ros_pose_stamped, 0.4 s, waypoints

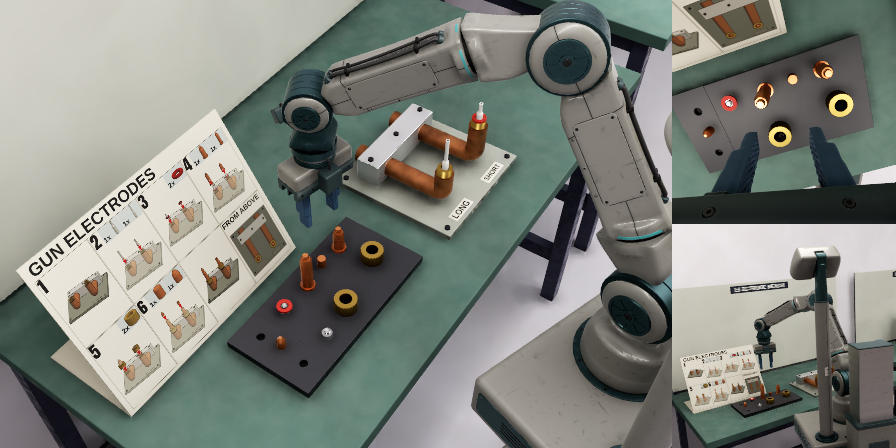R 491 278 1015, -1 -1 -100, 10 -99 1, 44. Camera -264 745 1979, 55 -37 -75, -58 -82 -3
pose: {position: {x: 0.4908, y: 0.2782, z: 1.0154}, orientation: {x: 0.999, y: 0.052, z: -0.006, w: 0.003}}
gripper: {position: 0.0442}

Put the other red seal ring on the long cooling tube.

pose: {position: {x: 0.4771, y: 0.3578, z: 0.9626}, orientation: {x: 0.999, y: 0.052, z: -0.001, w: 0.004}}
